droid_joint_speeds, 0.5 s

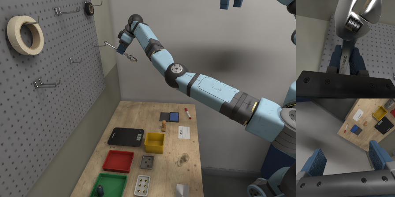R joints 136 6 -89 61 130 -115 64, 512 5 785, 0 0 -100, 0 100 0, 94. L joints 102 19 -65 32 -136 94 -131, 873 421 577, 38 38 -84, -71 71 0, 22. Torso joints 459. Camera -75 914 892, 70 -49 -51, -59 -81 -4

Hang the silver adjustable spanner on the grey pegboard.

[0.00, 0.00, 0.00, 0.00, 0.00, 0.00, 0.00, 0.00, -0.12, 0.15, -0.10, 0.32, -0.15, -0.16, 0.18, 1.00, 0.000]
